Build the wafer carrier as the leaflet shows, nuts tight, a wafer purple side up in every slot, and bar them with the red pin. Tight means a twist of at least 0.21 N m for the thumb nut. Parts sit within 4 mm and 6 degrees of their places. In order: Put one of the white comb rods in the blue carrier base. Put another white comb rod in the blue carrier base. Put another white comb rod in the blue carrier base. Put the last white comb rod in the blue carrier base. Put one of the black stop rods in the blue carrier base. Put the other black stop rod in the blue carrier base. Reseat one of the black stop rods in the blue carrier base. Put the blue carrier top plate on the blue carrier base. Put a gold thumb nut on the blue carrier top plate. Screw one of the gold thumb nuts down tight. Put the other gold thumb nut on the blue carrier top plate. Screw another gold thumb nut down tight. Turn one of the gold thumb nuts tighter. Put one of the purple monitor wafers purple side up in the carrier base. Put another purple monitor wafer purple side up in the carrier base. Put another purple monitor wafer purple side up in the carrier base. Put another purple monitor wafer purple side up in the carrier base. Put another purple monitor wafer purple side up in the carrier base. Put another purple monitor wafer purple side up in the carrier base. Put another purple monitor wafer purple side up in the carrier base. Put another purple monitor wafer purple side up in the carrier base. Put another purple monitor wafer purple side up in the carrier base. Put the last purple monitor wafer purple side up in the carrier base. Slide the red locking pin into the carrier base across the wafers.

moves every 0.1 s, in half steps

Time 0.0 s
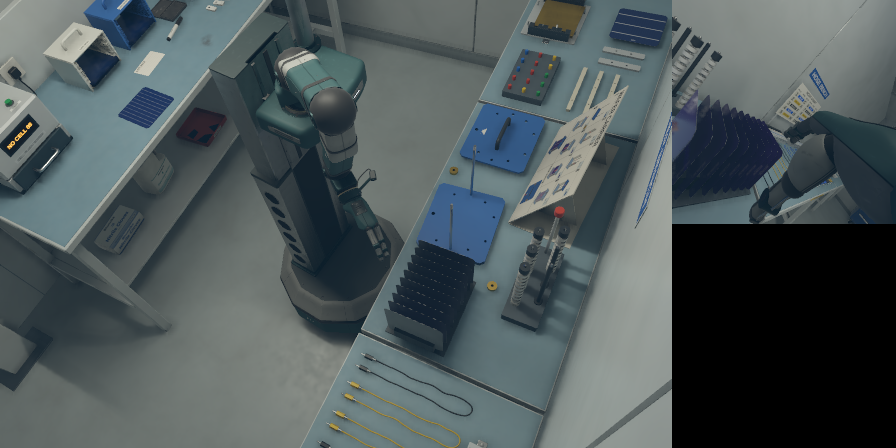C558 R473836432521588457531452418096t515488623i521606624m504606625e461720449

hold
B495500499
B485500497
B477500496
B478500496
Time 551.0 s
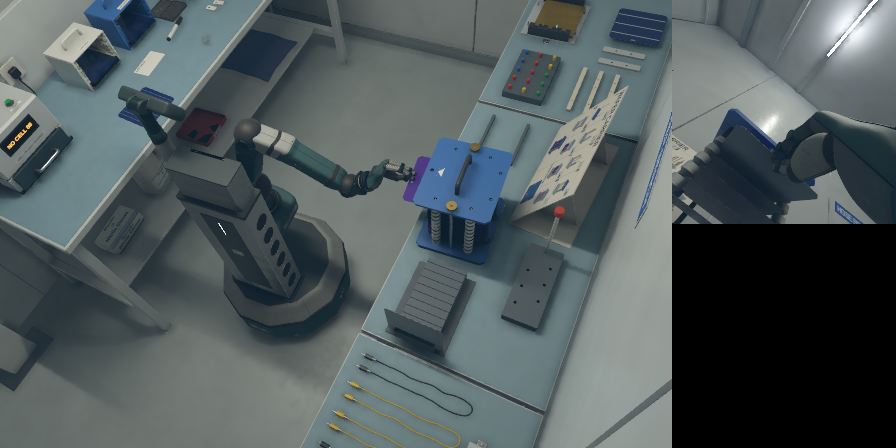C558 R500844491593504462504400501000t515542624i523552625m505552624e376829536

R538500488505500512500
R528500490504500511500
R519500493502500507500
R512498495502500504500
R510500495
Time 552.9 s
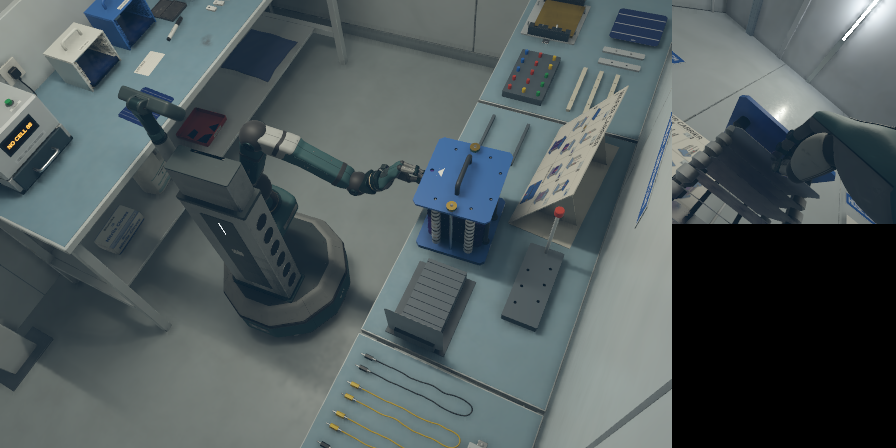C558 R509845488592513464513401496000t515541624i523552625m505552624e380831534

R514498496
R514500496
R513500498
R510502498
hold
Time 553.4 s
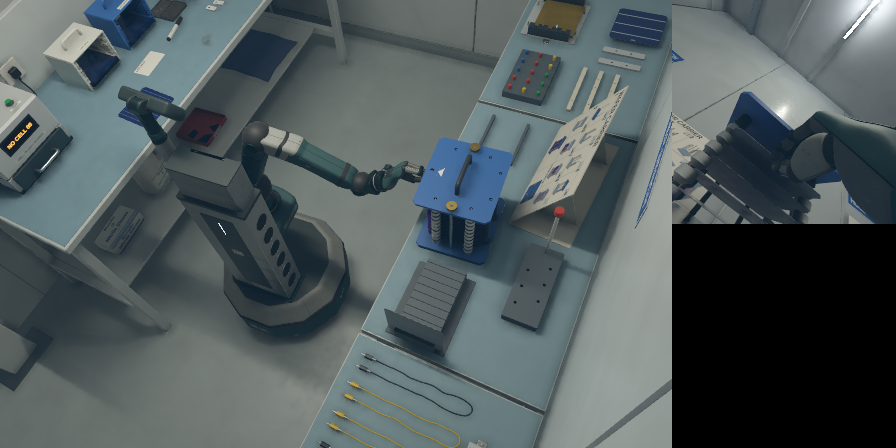C558 R512844487592513464513401496000t515541624i523552625m505552624e383831533

hold
Rt501515494i498491496m501494497
Rt500505498i499497499m500498499
Rt500499500i500501500m499501500
R501500501503498500500t500497500i500503500m499503500
Rt500496500i500504500m499504500
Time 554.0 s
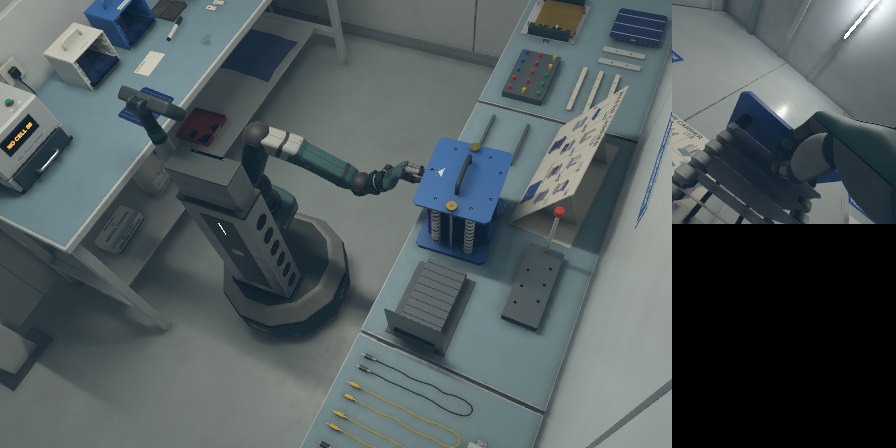C558 R512845487592514464513401496000t515540624i523554625m505554624e383831533

R499500501m500503500
R486500507i500502500
R475500510
R474504512
R481510507t500499500i500502500m500501500
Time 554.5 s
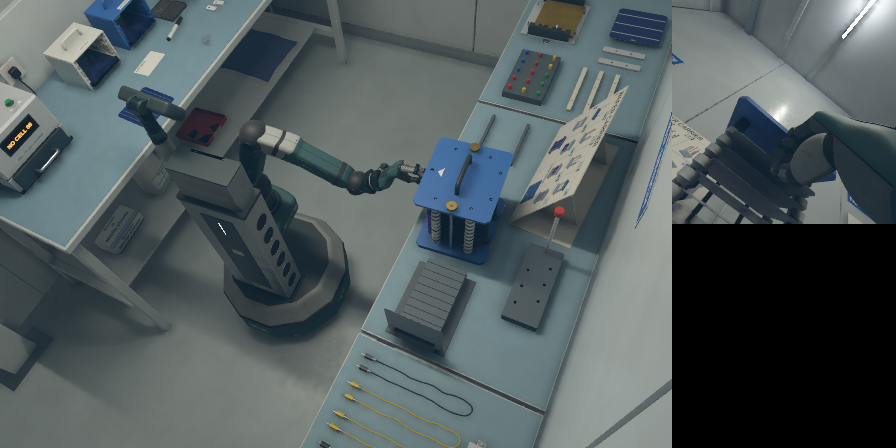C558 R508845489592514465513401495005t515537624i523557625m505557624e379830535

R489514501m501502500
R497512492500502500500t500498500
R508508488m501501501
R518504489t501499501m501501501
R519502490
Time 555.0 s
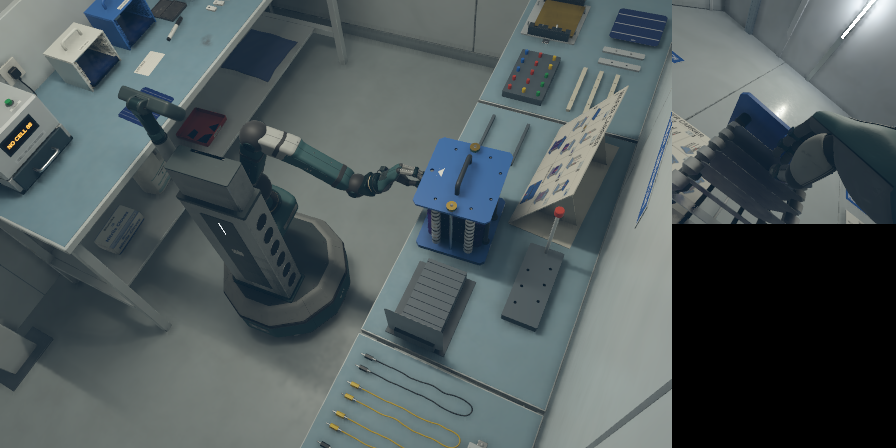C558 R509847488592514464513401495009t515535624i523559625m506559625e381831534

R517500493
R514498493
R512500495
R508500497
R504500498
